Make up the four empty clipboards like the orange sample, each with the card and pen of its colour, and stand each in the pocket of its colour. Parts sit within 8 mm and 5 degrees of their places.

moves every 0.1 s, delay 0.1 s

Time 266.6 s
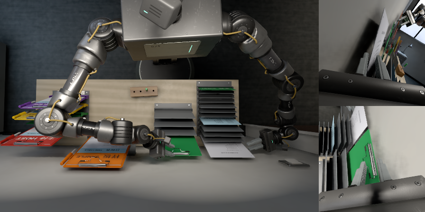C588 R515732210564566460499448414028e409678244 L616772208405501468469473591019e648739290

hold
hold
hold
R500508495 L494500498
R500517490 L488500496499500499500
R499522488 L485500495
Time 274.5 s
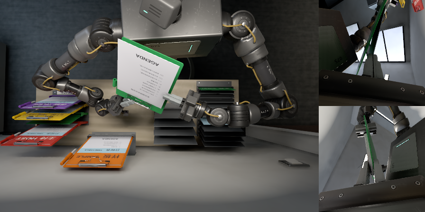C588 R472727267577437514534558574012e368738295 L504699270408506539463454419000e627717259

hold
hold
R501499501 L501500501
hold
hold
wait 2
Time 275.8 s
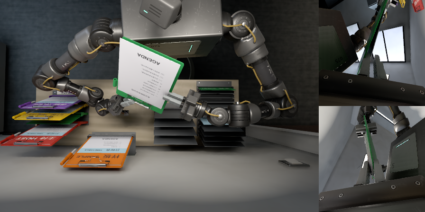C588 R472727267577437513534558574012e368738295 L505699270408506539463454419010e628717259

L518492493
L525491490496500504500
L530491488492500509500
L537492485488501515500
R500499500501500499500 L544492482483501519500e526512527
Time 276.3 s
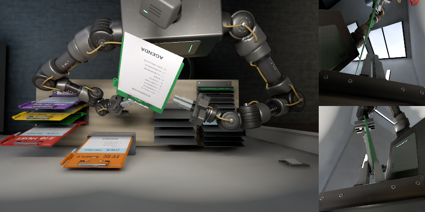C588 R472727267577438514534558574012e368738295 L520694264408497539470440426006e638718267

L550498480479501521500e527511530
L554507479475500520508e527507531
L554519481473498517500e526502531
L552529483472496513500
L549538486473495509500
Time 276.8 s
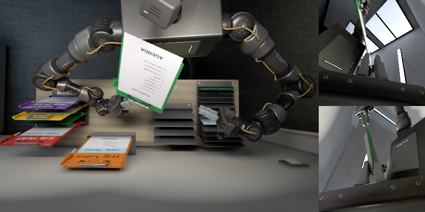C588 R472727267577437513534558574012e368738295 L544700255409488540493410456014e651720282

L547543487474494506500
L545545488474494504500
L545547489474493503500
L544546489474493502500
L544547489474492503500
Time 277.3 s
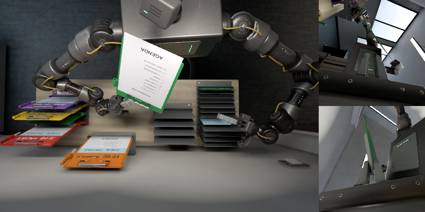C588 R472727267577437513534558574012e368738295 L567723248406497533503400500014e660714294

L543546489474492503500
L543547489474493503500
L544547489474493502500
L543546489474492503500
L543546489474492503500
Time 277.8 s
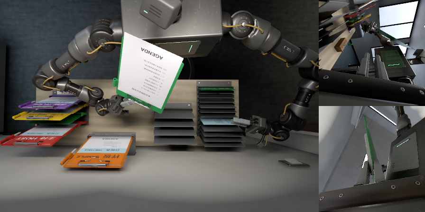C588 R472727267577437513534558574012e368738295 L589746242402503519506410544014e662711298

L544548489474493503500
L542547489474493502500
L540549490474493502500
L536552492473494502500
L532554495472495502500
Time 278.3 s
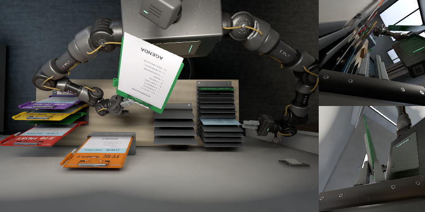C588 R472727267577437513534558574012e368738295 L612773237400504505502443582014e659722296

L523555500474498500500
L513554504477499499500
L504544505481501498500
L500532505486501498500
L499517503
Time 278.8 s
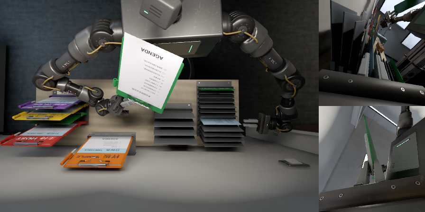C588 R472727267577437513534558574012e368738295 L618794239400506503501472596014e649740291

L499507502498500500500
hold
hold
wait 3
L500500499
hold
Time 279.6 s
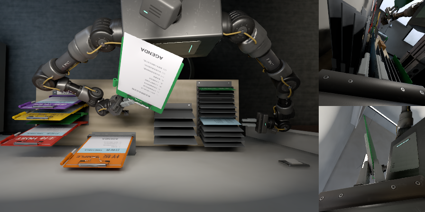C588 R472727267577437513534558574012e368738295 L618796239400506503501474597014e647742291

hold
hold
L492500500
L484500500
L480501501
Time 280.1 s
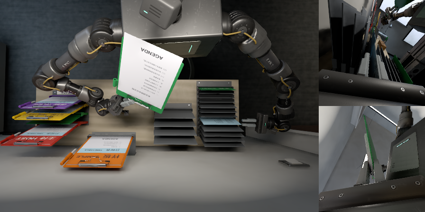C588 R472727267577437513534558574012e368738295 L616796239400506503501474597014e648741291

L483501501500500500486
L490500500
hold
L500500500
L500498500
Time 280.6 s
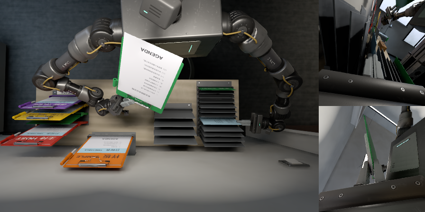C588 R472727267577437513534558574012e368738295 L610796239400506503501474597000e649740292

L500487498
L500474495
L500461493498500500500
L500453492
L500446491498500500500
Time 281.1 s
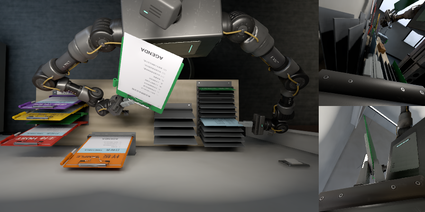C588 R472727267577437513534558574012e368738295 L610785237400506503501475597000e655730294

L497444491
L491450492505500501500
L484459494513500502500
L475466497522501503500
L466470499530501503500
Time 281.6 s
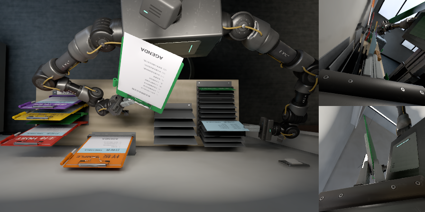C588 R472727267577437513534558574012e368738295 L604759233400504504502461592000e661717297

L458470499537501504500
L454467499541501505500
L452466500543501505500
L452466499544501505500
L451466499545501505500
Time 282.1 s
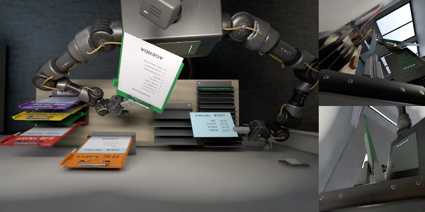C588 R472727267577437513534558574012e368738295 L581743232400494505508411545000e660720298

L452466499544501505500
L451466499544501505500
L451466499544501505500
L451465499544501505500
L451466500543502505500
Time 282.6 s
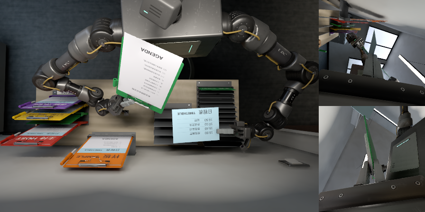C588 R472727267577437513534558574012e368738295 L558728232401485500514404477000e656729295

L448468504543504503500
L445471509541507501500
L444475517535511498500
L443481524530515496500
L443485532524519494500
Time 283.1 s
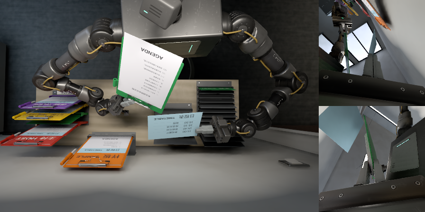C588 R472727267577437513534558574012e368738295 L532713237401485501508440420000e645733281

L444490537520522492500
L448493538516524492500
L453495536513523493500
L462496530510519495500
L473498522507513496500
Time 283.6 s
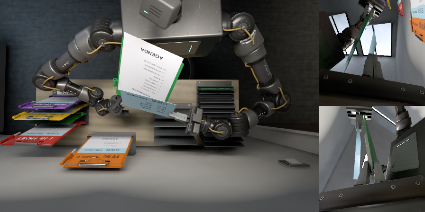C588 R472727267577437513534558574012e368738295 L504709256408493538466470411000e624732262

L487502513503507498500
L498507508
L503510505
L503510504
L501506503500500500500
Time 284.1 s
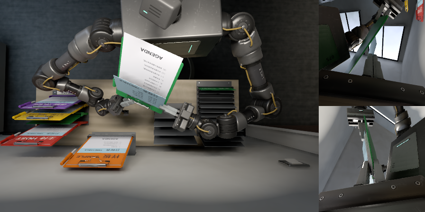C588 R472727267577437513534558574012e368738295 L501711261410493543460473412000e620733260

hold
L500500500
hold
hold
hold
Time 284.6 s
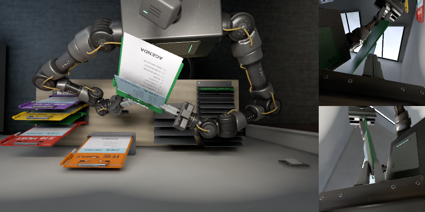C588 R472727267577437513534558574012e368738295 L501712261410494543460473412000e621734261

hold
L500500501
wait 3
L501500500500500500510
L500500500500500500508
hold
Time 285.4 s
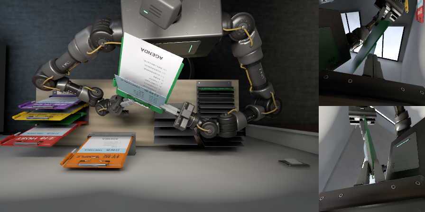C588 R472727268577437514534558574012e368738295 L501713261410494543460473412010e621734261

hold
L505498499
L514493495
L524491490498499503500e518492508
L529491487495498507500
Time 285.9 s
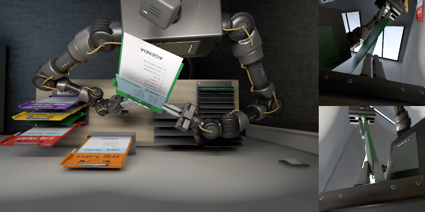C588 R472727267577437513534558574012e368738295 L506710259410493543461472412006e625732262

L535492485490498513500
L542490482485496520500
L550495483480495523508
L554504488477494521500
L555515496473493518500
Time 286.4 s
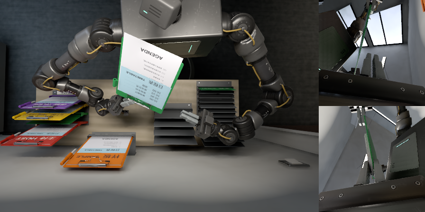C588 R472727267577437513534558574012e368738295 L528708251412477541480440423006e637735274

L555527505471492514500
L553536513470492510500
L550542517470491507500
L547545520470490505500
L546547521471490503500
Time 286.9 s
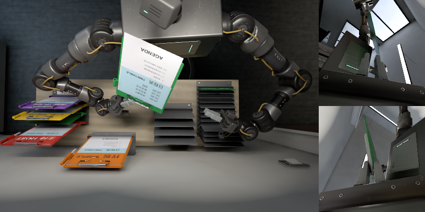C588 R472727267577437513534558574012e368738295 L554726256409481538503408462014e655728293

L545546522472490503500
L545546521472491503500
L545547521471490503500
L544546520471490502500
L544546521471490502500
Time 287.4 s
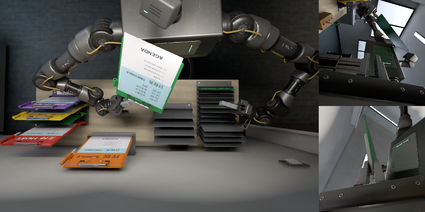C588 R472727267577437513534558574012e368738295 L577749267404493527511401511014e665719310

L544546521471490502500
L544546521471490503500
L544546521471491503500
L544547521471491503500
L544548520471491502500
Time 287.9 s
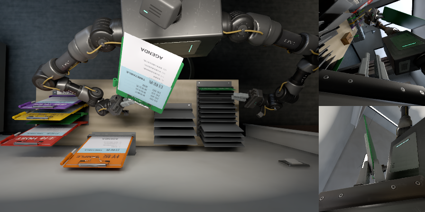C588 R472727267577437513534558574012e368738295 L599773277401497512509419559014e668717319

L541550520471491502500
L537552519470492502500
L529554518471494501500
L519555514473496499500
L510552511477498498500
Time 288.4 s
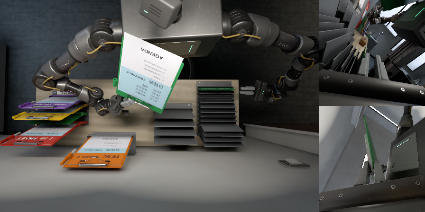C588 R472727268577437513534558574012e368738295 L617799286400498501502457590014e664731320

L504541507482500497500
L500526504489500498500
L499512502495500499500
hold
hold
